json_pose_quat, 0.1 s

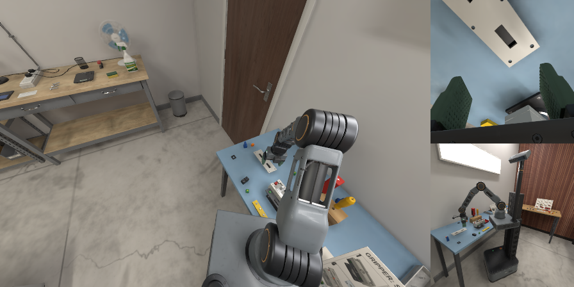R 499 -69 917, -1 0 -100, 5 -100 0, 80. Base. Camera 16 179 1617, 63 10 -77, 16 -99 0
{"arm": {"position": [0.499, -0.069, 0.917], "rotation": [0.002, -1.000, -0.023, 0.004], "gripper": 0.080}, "base": [0.000, 0.000, 0.000]}

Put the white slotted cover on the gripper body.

{"arm": {"position": [0.535, -0.061, 0.899], "rotation": [0.002, -0.985, -0.175, 0.000]}}
